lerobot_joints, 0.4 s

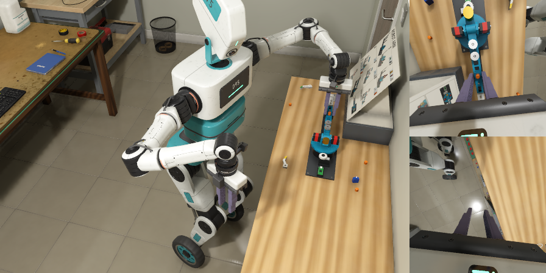R joints 109 75 -86 101 -80 110 -52, 400 -420 1064, 0 0 -100, 98 -17 0, 35. L joints 109 63 -102 107 -81 92 -26, 433 318 979, 0 1 -100, -94 -35 0, 25. Torso joints 356. Base. Camera 882 -1102 2110, -47 58 -67, 79 61 -4
{"right_j1.pos": 109.0, "right_j2.pos": 75.0, "right_j3.pos": -86.2, "right_j4.pos": 101.4, "right_j5.pos": -80.4, "right_j6.pos": 110.4, "right_j7.pos": -51.7, "right_grip.pos": 28, "left_j1.pos": 108.6, "left_j2.pos": 63.0, "left_j3.pos": -102.5, "left_j4.pos": 107.1, "left_j5.pos": -81.1, "left_j6.pos": 91.7, "left_j7.pos": -25.9, "left_grip.pos": 19, "t1.pos": 356.0, "forward.pos": 0.0, "left.pos": 0.0, "turn_left.pos": 0.0}

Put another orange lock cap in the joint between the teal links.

{"right_j1.pos": 108.9, "right_j2.pos": 75.1, "right_j3.pos": -86.2, "right_j4.pos": 101.4, "right_j5.pos": -80.4, "right_j6.pos": 110.4, "right_j7.pos": -51.7, "right_grip.pos": 28, "left_j1.pos": 110.1, "left_j2.pos": 62.6, "left_j3.pos": -101.2, "left_j4.pos": 106.3, "left_j5.pos": -79.6, "left_j6.pos": 94.2, "left_j7.pos": -26.1, "left_grip.pos": 19, "t1.pos": 356.0, "forward.pos": -0.1, "left.pos": 0.0, "turn_left.pos": 0.0}
